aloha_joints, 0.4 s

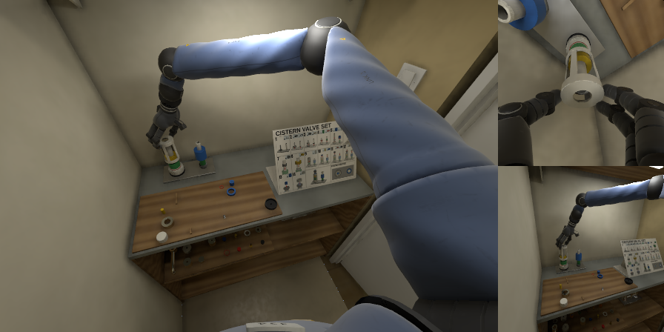R joints 101 11 -103 85 -55 3 28, 881 218 1042, 24 38 -89, -76 64 7, 58, tips 0 -41 176, 15 43 178, -15 36 177. Torso joints 723. Camera 139 -18 1542, 70 -14 -70, -19 -98 0
[1.766, 0.189, -1.794, 1.484, -0.955, 0.059, 0.496, 0.38, 0.000, -0.041, 0.176, 0.015, 0.043, 0.178, -0.015, 0.036, 0.177, 0.723]

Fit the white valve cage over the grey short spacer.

[1.759, 0.188, -1.796, 1.482, -0.951, 0.055, 0.493, 0.28, 0.000, -0.027, 0.174, 0.015, 0.028, 0.176, -0.015, 0.030, 0.176, 0.723]
